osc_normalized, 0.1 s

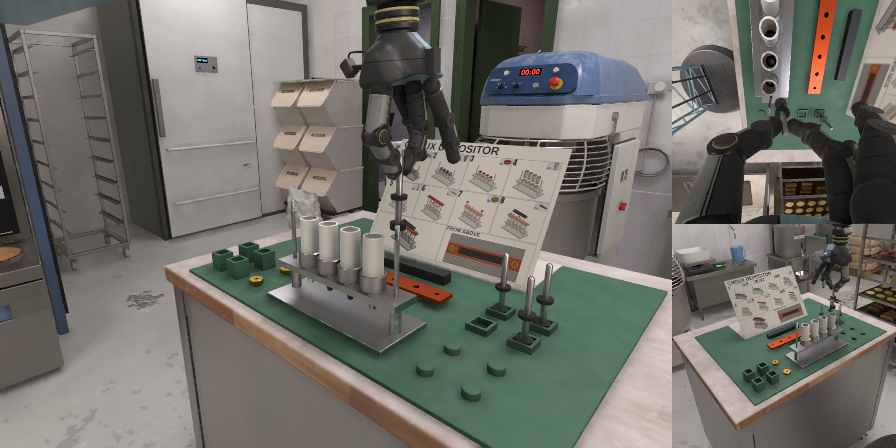R 549 26 1187, 6 -1 -100, 98 -19 7, 4, tips 0 -14 175, 30 97 176, 0 13 177, -30 99 175. Camera -15 -260 1277, 78 56 -28, 58 -82 -2

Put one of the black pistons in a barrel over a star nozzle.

[-0.032, 0.051, -0.006, 0.000, 0.000, 0.000, 1.00, 0.000, 0.000, 0.000, 0.000, 0.000, 0.000, 0.000, 0.000, 0.000, 0.000, 0.000, 0.000]
